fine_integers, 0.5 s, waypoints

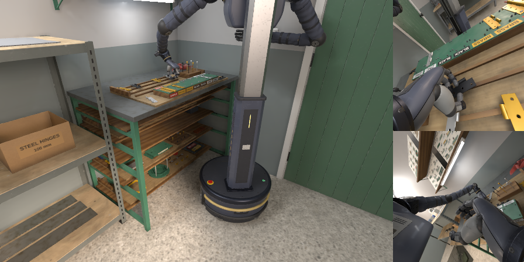R 235 -6 1221, -75 66 9, 66 75 -1, 45, tips 15 17 124, 21 77 125, 4 77 125, -12 78 122, -27 80 109. L 359 446 892, -8 4 -100, 49 87 0, 10, tips 18 -30 107, 18 -64 108, 7 -45 63, -10 -42 57, -22 -42 52. Base. Camera -1298 386 1314, 88 -6 -46, -7 -100 1
23521,-610,122080,-5374,-14051,-5707,4519,1507,1661,12430,2100,7687,12549,403,7673,12520,-1243,7758,12175,-2734,7976,10942,35900,44625,89221,-7786,-29543,-347,987,1787,-2966,10681,1761,-6412,10786,656,-4493,6315,-1001,-4194,5665,-2199,-4216,5151,0,0,0

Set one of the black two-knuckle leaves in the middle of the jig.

23517,-661,122080,-5371,-14050,-5711,4527,1511,1575,12439,2097,7770,12555,405,7643,12524,-1245,7743,12172,-2728,7963,10943,34190,39186,93593,-13852,-26509,-20,0,1843,-3635,10399,1861,-5820,10486,654,-4486,6360,-1023,-4260,5595,-2187,-4178,5087,1,2,3
